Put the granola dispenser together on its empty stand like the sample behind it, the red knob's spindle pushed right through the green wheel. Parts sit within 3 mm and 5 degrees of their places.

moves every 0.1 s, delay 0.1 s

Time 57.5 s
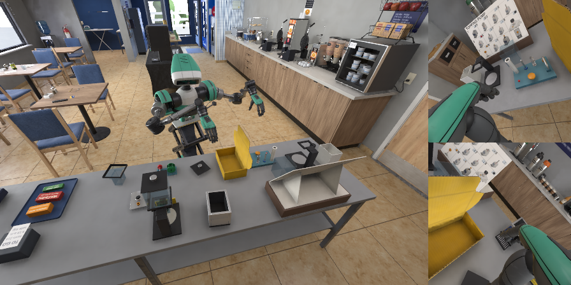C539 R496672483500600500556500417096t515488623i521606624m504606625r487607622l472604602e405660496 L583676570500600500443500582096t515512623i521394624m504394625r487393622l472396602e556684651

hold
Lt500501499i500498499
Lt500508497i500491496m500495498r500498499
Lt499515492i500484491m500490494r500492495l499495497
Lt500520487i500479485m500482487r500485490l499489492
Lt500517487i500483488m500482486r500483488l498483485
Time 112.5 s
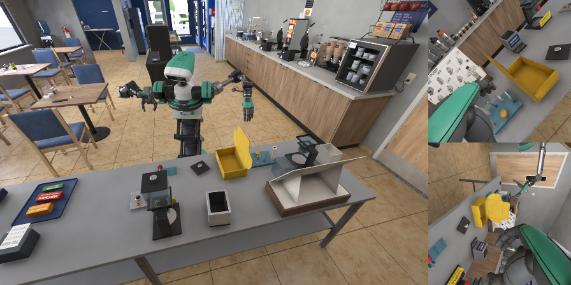C539 R387649531520559422597500524048t515515625i524578626m507578626r490540566l478539560e306653618 L558670544500600500501500600096t515526615i521382616m504381617r488380613l471384593e552631651

hold
hold
hold
hold
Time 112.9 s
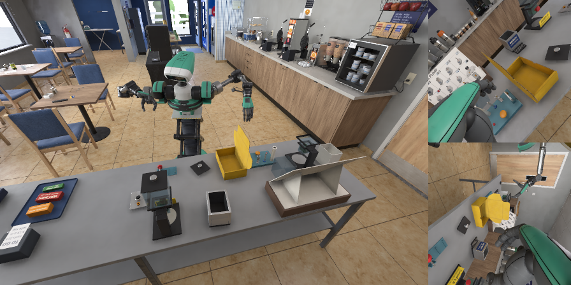C539 R387649531520559422597500524048t515515625i524578626m507578626r490540566l478539560e306653618 L558670544500600500501500600096t515526615i521382616m504381617r488380613l471384593e552631651

R502509495
R504520487
R507534479
R508543473
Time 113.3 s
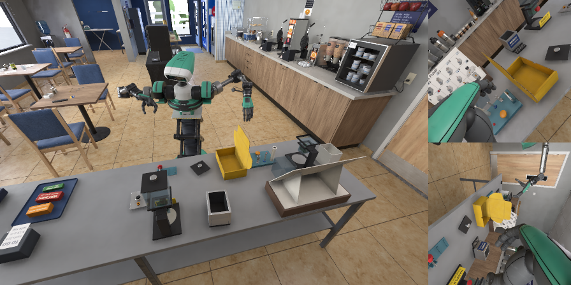C539 R388654528520559422597500524048t515515625i524578626m507578626r490540566l478539560e306654617 L558670544500600500501500600096t515526615i521382616m504381617r488380613l471384593e552631651

R510551468
R512555465
R513556464
R511555464
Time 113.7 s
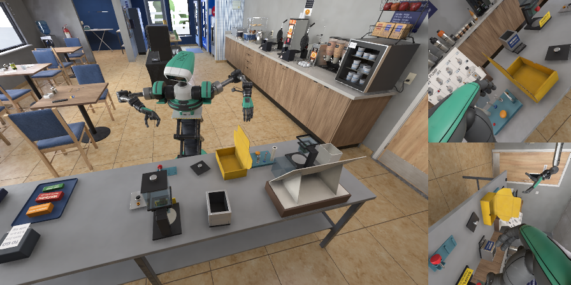C539 R393675514520559422597500525048t515515625i524578626m507578626r490540566l478539560e307659608 L558670544500600500501500600096t515526615i521382616m504381617r488380613l471384593e552631651

R509556464499501500500e511519472
R508558463
R509558463
R510557465
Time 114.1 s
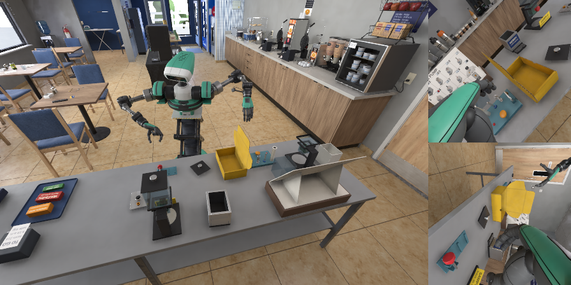C539 R397699499520559422597500524048t515515625i524578626m507578626r490540566l478539560e312667596 L558670544500600500501500600096t515526615i521382616m504381617r488380613l471384593e552631651

R510552468
R509544472
R507533478e517515483
R503523485e512509489
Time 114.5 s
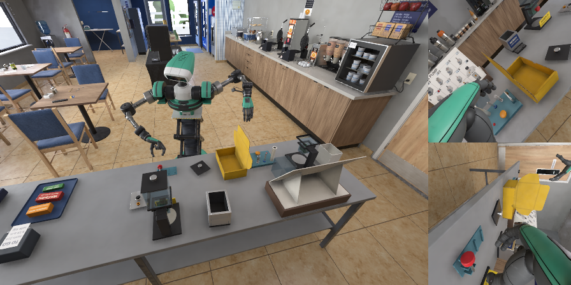C539 R401719487520559422597500524048t515515625i524578626m507578626r490540566l478539560e320678586 L558670544500600500501500600096t515526615i521382616m504381617r488380613l471384593e552631651

R501511492e506505495
hold
hold
hold
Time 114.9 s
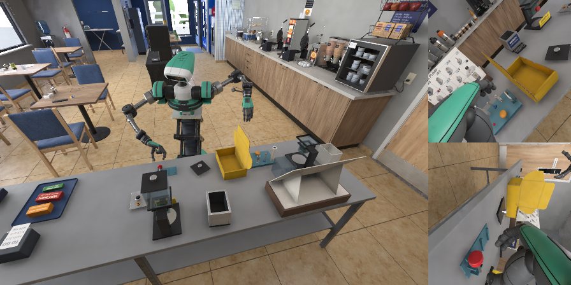C539 R401723484519559421597500524048t515515625i524578626m507578626r490540566l478539560e324681583 L558670544500600500501500600096t515526615i521382616m504381617r488380613l471384593e552631651

hold
hold
R499500500
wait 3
R501509496501502501500
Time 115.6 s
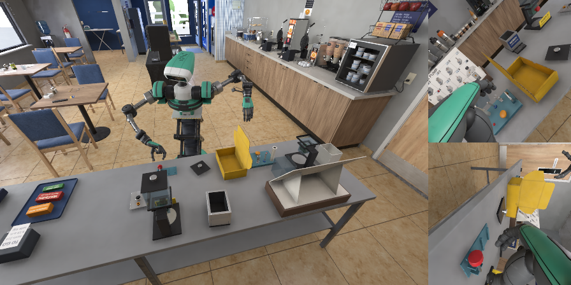C539 R401723484519559421597500524048t515515625i524578626m507578626r490540566l478539560e323681583 L558670544500600500501500600096t515526615i521382616m504381617r488380613l471384593e552631651

R503518491502503501500
R504523489502502501500
R504522490502502500500
R503520491
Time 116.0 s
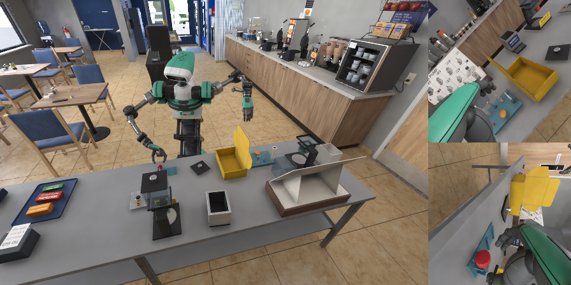C539 R402729481517560422598500521048t515515625i524578626m507578626r490540566l478539560e327683580 L558670544500600500501500600096t515526615i521382616m504381617r488380613l471384593e552631651

R502516492t500504500i500496500m500496500
R500509495t500506500i500494500m500494500
R500504498i500494500m500494500
Rt500506500i500494500m500494500
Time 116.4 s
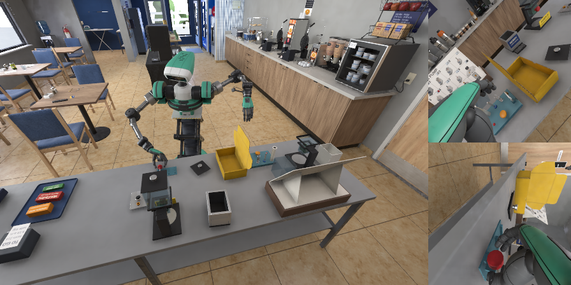C539 R403736478516561423598500520042t515518625i524575626m507575626r490540566l478539560e331687578 L558670544500600500501500600096t515526615i521382616m504381617r488380613l471384593e552631651

R500500500t500506500i500494500m500494500
Rt500506500i500494500m500494500
Rt500502499i500494499m500499499
hold
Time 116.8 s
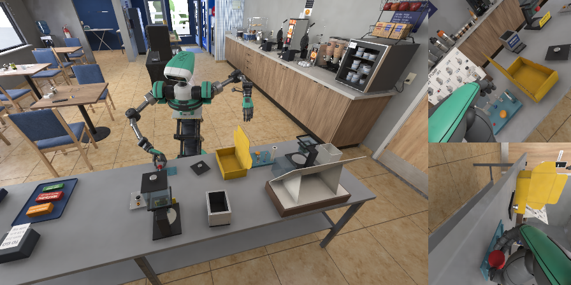C539 R403736478516561422598500520030t515523625i524567626m507569626r490540566l478539560e331688578 L558670544500600500501500600096t515526615i521382616m504381617r488380613l471384593e552631651

Rt501511498m499495498r500500499l501500499
Rt502519496i499494499m499491498r500500497l501500497
Ri499494498
Ri499492498r500500497l501500497
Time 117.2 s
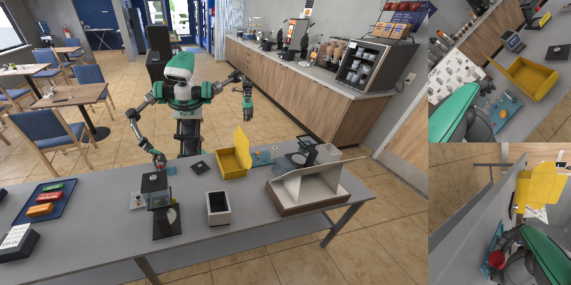C539 R403736478516561423598500520027t515525625i524566626m506568625r490540565l479539559e331688578 L558670544500600500501500600096t515526615i521382616m504381617r488380613l471384593e552631651

R500498500t501516496m500491497r500500497l501500497
R500491500
R501481501r500500497l500500498
R505474505500500502500i498493498l500500498e492482498
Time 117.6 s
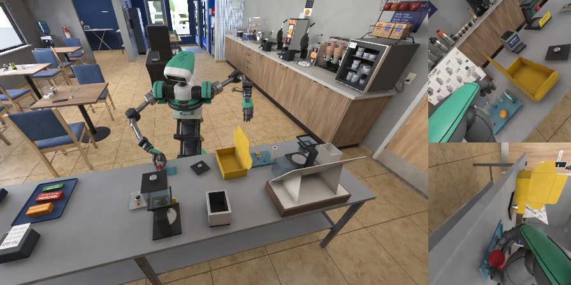C539 R403735478516561423598500520027t515525625i524566625m506568626r490540561l479539555e330687578 L558670544500600500501500600096t515526615i521382616m504381617r488380613l471384593e552631651

R512471510499501503500r500501497l500500498e491476497
R522468519499501506500e492471495
R533465528499501509500r500501498l500501498e495472493
R538463534499502511500t501517496i499492498
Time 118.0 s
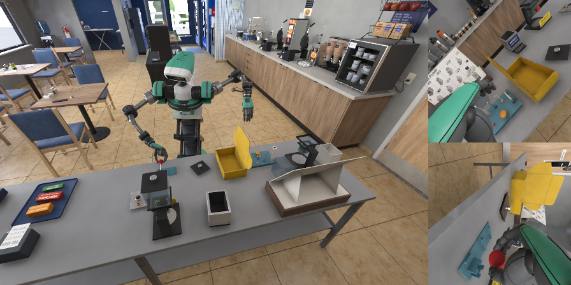C539 R407724482512561422598505519027t515525625i524566625m506568626r490541558l479539553e327678577 L558670544500600500501500600096t515526615i521382616m504381617r488380613l471384593e552631651

R539462536499503511500t501516496i499493498r500501499l500501499
R539460536499504511500t501517496i499492498l500501499
R539460537498504511500r499501499
R539460540498503511500r499501499l500501500
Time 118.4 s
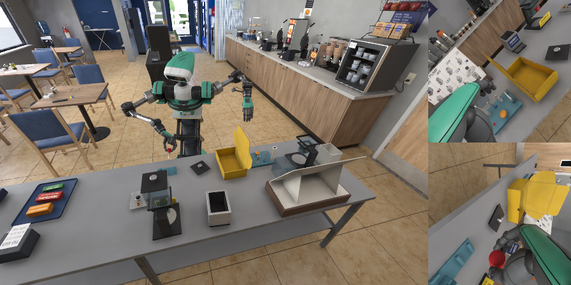C539 R423709496500561420597521516027t515525625i524566625m506568626r490542557l478541551e329671573 L558670544500600500501500600096t515526615i521382616m504381617r488380613l471384593e552631651

R538462543499503512500l500501500
R535463545499503512500t501519495i499491498m500490496
R533464547499503512500t501521494i499490497m500489495
R531466550499503512500t501522494m499488495e547468476
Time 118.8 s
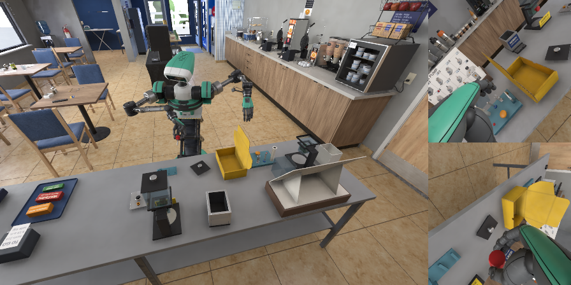C539 R437693513487557419592536511027t515525625i524566626m506568626r490543556l478542551e341664562 L558670544500600500501500600096t515526615i521382616m504381617r488380613l471384593e552631651

R531467552499503512500e554464479
R530469552499502512500
R528470552499502512500
R528469552499503512500e560448501
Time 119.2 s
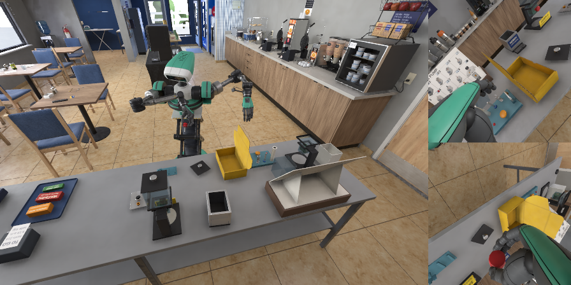C539 R450679533475552419586551507026t515525625i524565625m506567625r490543556l478542551e361650554 L558670544500600500501500600096t515526615i521382616m504381617r488380613l471384593e552631651

R527468552498503512500e558427517
R523473543499503510500e547434524
R513486525500501506500e525466516
R504496508
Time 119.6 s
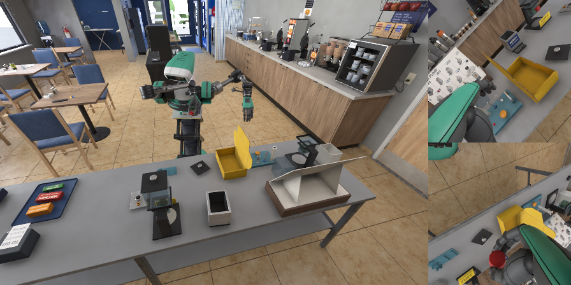C539 R460667554464545418576565502026t515525625i524565625m506567625r490543556l478542551e384626558 L558670544500600500501500600096t515526615i521382616m504381617r488380613l471384593e552631651

Rt501519495i498492498m500490497
Rt501516496i499494498m500491497
hold
hold
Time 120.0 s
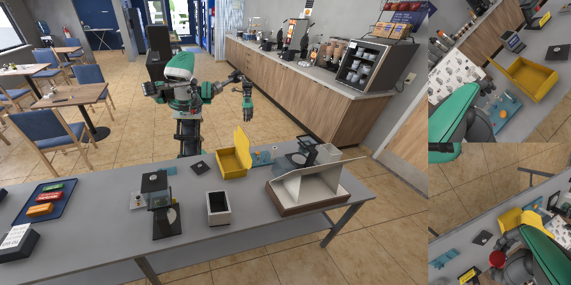C539 R461666555463545419575566502026t515525625i524565625m506568625r490543556l478542551e386624560 L558670543500600500501500600096t515526615i521382616m504381617r488380613l471384593e552631651

hold
hold
hold
R500500500
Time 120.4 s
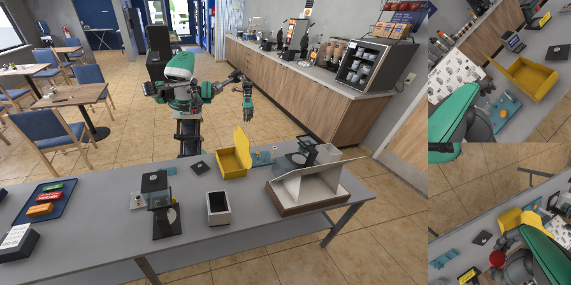C539 R461666556463545419575566502027t515525625i524565625m506568625r490543556l478542551e386624559 L558670544500600500501500600096t515526615i521382616m504381617r488380613l471384593e552631651

hold
hold
hold
Re501506497
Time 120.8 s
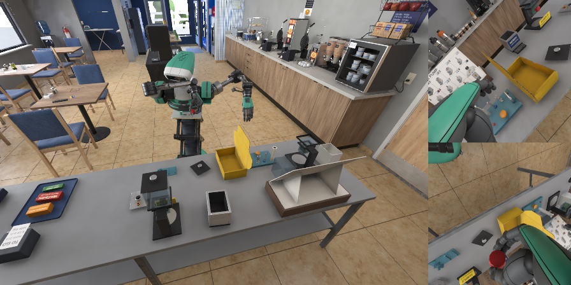C539 R461666556463545419575566502027t515525625i524565625m506568625r490543556l478542551e386624559 L558670544500600500501500600096t515526615i521382616m504381617r488380613l471384593e552631651

Re504518492
Re508528489
Re511534488
Re511536490
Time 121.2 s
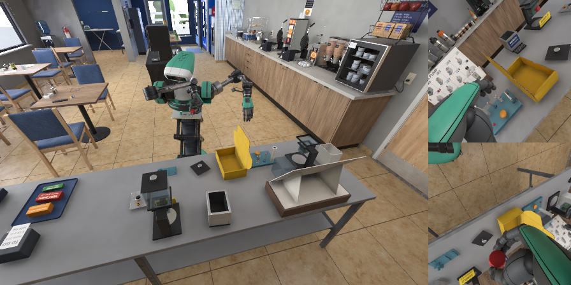C539 R461666556463545419575566503027t515525625i524565625m506568625r490543556l478542551e387630557 L558670544500600500501500600096t515526615i521382616m504381617r488380613l471384593e552631651

Ri498493498m500490496e511536492
R503497499499501501500e511523496
R509494496i499494499e510499502
R513491501499501503500m500491497e512480507
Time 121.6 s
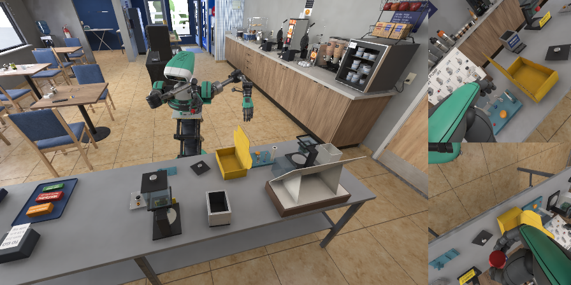C539 R462665555462545419575566502027t515525625i523565625m506567625r490543556l478542551e392643554 L558670544500600500501500600096t515526615i521382616m504381617r488380613l471384593e552631651

R511489516499501504500i499493498e516470512 Le500500500
R507490527499501504500t501519495i499492498m500489496e521481511
R503494526499501503500t501517495i499493498m500490496
R501496517t501516496
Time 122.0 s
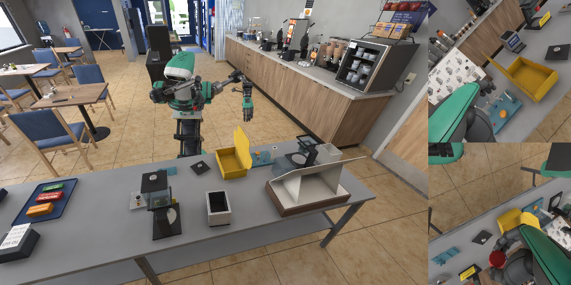C539 R466662562459542419571570500026t515525625i524565625m507568625r490543556l478542551e398635557 L558670544500600500501500600096t515526615i521382616m504381617r488380613l471384593e552631651

R499498507
hold
hold
hold
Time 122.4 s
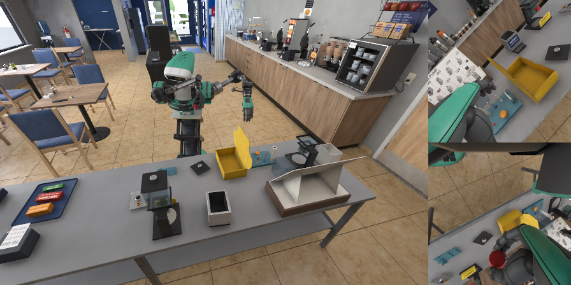C539 R465661565458541419571570500027t515525625i524565625m507567625r490543556l478542551e401635558 L558670544500600500501500600096t515526615i521382616m504381617r488380613l471384593e552631651

hold
B501504501
B501509502
B502514503
B503518504
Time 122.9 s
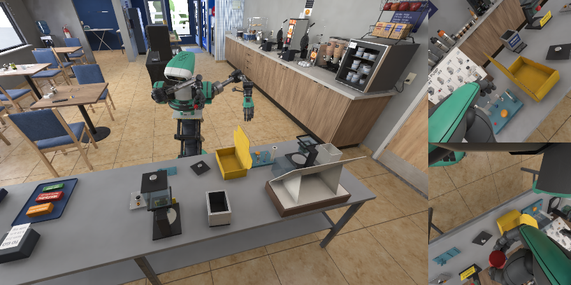C539 R467661564459542419571570500027t515525625i524565625m507567625r490543556l478542551e403635558 L560670544500600500501500600096t515526615i521382616m504381617r488380613l471384593e553631651

B504524505
R501500500 B504528506
B505533506
B506537507
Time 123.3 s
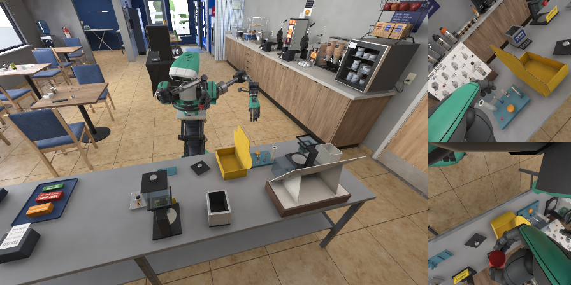C539 R479661563460541418571570501027t515525625i524565625m507567625r490543556l478542551e413635556 L572670544500600500499500600096t515526615i521382616m504381617r488380613l471384593e562631651

B506541509
B506545510
B507549510
B508552510
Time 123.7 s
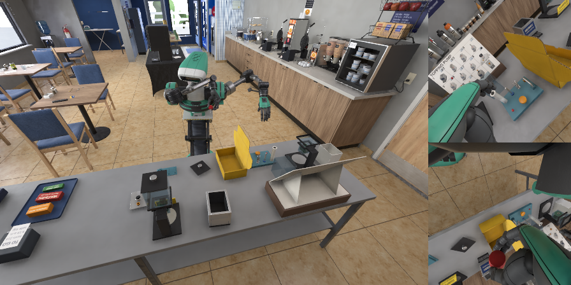C539 R498661562462541417571570503027t515525625i524565625m507567625r490543556l478542551e431635553 L591670545500600500497500600096t515526615i521382616m504381617r488380613l471384593e578631651

B508554512
B508557512
B509559513
B509561513
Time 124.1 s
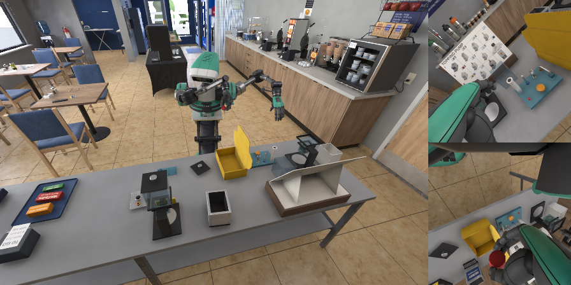C539 R523661560465541416571570505027t515525625i524565625m507567625r490543556l478542551e456635549 L617670546500600500494500600096t515526615i521382616m504381617r488380613l471384593e600631653

B509563513
B509564513
B509564513
B509564514
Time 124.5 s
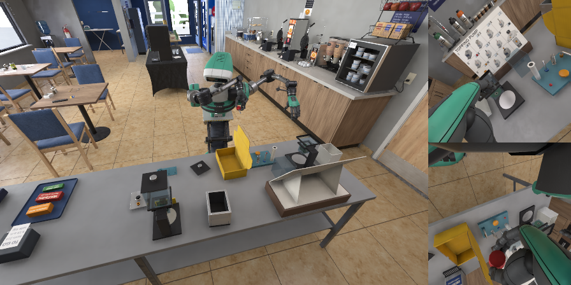C539 R552661559468541415571570508027t515525625i524565625m507567625r490543556l478542551e485635546 L646670549500600500490500599096t515526615i521382616m504381617r488380613l471384593e624631655

B509565514
B510564513
B509563513
B509561513
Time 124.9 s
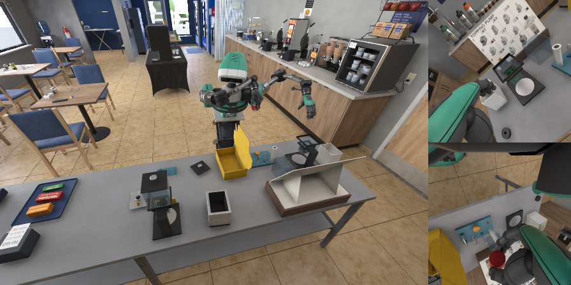C539 R581661560471541414570570510027t515525625i524565625m507567625r490543556l478542551e514635544 L675670553500600500486500599096t515526615i521382616m504381617r488380613l471384593e650631658

B508560513
Rt502516496i499494498m499490496 B509557512
B508555511
B508552511
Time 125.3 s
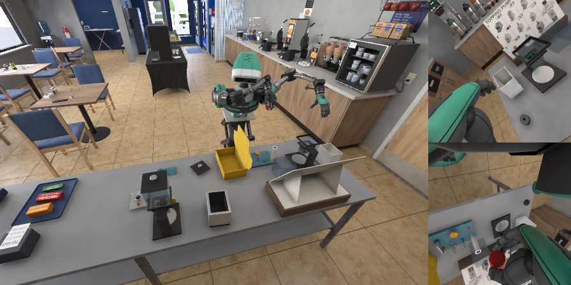C539 R608661562474541413570571513027t515525625i524565625m507567625r490543556l478542551e542635543 L702670558500600500483500598096t515526615i521382616m504381617r488380613l471384593e673631662

B507549510
B507545510
B506541509
B505537508
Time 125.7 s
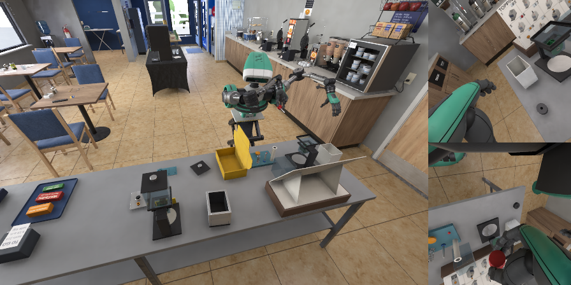C539 R630661563477541412569571515027t516525625i524565625m507567625r490543556l478542551e565635543 L724670563500600500480500598096t515526615i521382616m504381617r488380613l471384593e693631665

B505533506
B505529506
B504524505
B503519504
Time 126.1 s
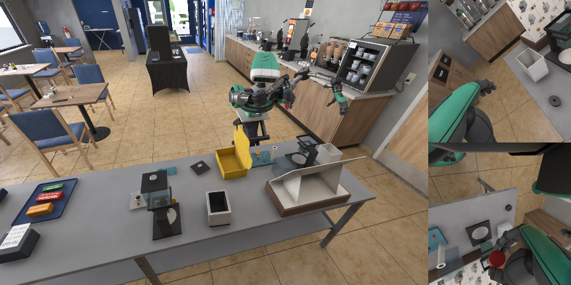C539 R644661565479541412569571516027t516525625i524565625m507567625r490543556l478542551e581635543 L739670566500600500478500598096t515526615i521382616m504381617r488380613l471384593e706631668

B502514503
B501509502
hold
hold
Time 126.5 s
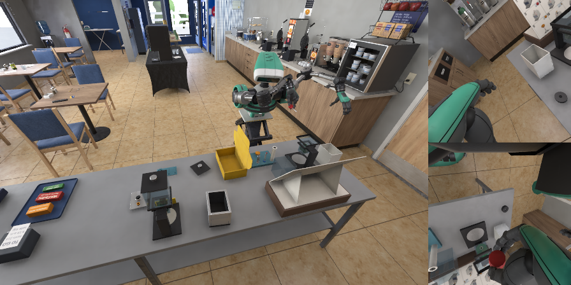C539 R650661566479541411569571517027t516525625i524565625m507567625r490543556l478542551e588635544 L744670567500600500477500597096t515526615i521382616m504381617r488380613l471384593e712631670

hold
hold
hold
Rt500516496i499494499
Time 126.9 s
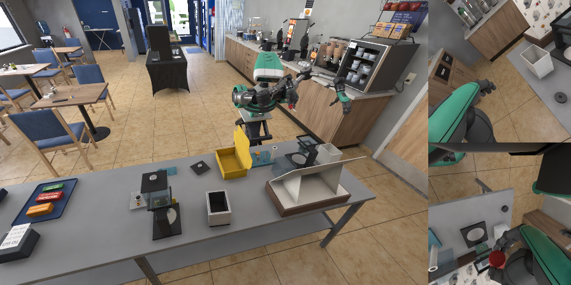C539 R649661565479541411569570517027t516525625i524565625m507567625r490543556l478542551e588635544 L744670567500600500477500597096t515526615i521382616m504381617r488380613l471384593e712631670

hold
hold
R501509493e494496498
R503521486e488494495
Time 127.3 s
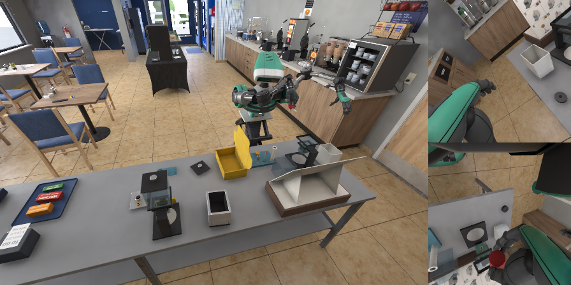C539 R649661565479541411569570517027t515525625i524565625m507567625r490543556l478542551e588635544 L744670567500600500477500597096t515526615i521382616m504381617r488380613l471384593e712631670

R506535475t500517496e480486494
R507544468500499500500t500519495i498493498m499489496e479479498
R508551462t500521494i498492497m499488495e483489496
R509553460i499491498e490516488
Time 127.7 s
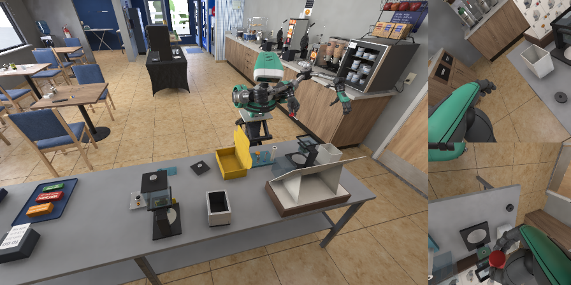C539 R652676555479541411569571516026t515525625i523565625m506567625r490543556l478542551e582629542 L744670567500600500477500597096t515526615i521382616m504381617r488380613l471384593e712631670

R509555459m500487495e494547480
R508557459501499500500e493567478
R508554462e491570483
R507546467e491562491
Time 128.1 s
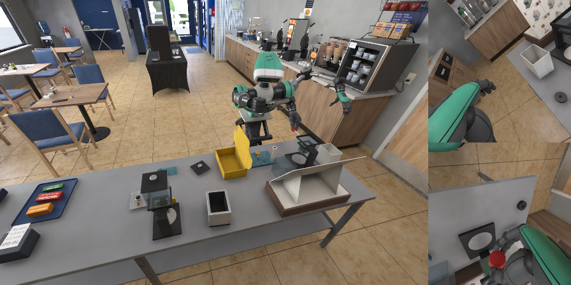C539 R655699538479542411568571517026t514525625i524565626m507567625r490543556l478542551e579644536 L744670567500600500477500597096t515526615i521382616m504381617r488380613l471384593e712631670

R506531474e493547497
R505517480e493530499
R504506488e496516500
Rt501518496i498494498m499489496
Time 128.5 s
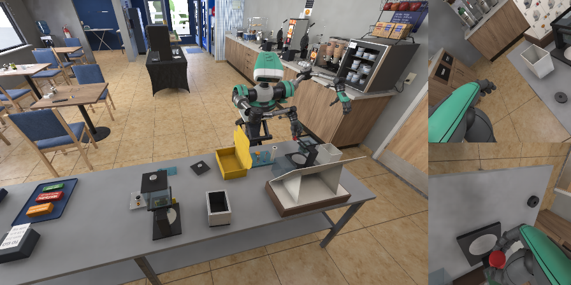C539 R658710528479542411568571517026t514525625i524565626m507567625r490543556l478542551e576663534 L744670567500600500477500597096t515526615i521382616m504381617r488380613l471384593e712631670

Rt501515496i498495498m499490496
R500500501500499500500
Rt501516496
hold
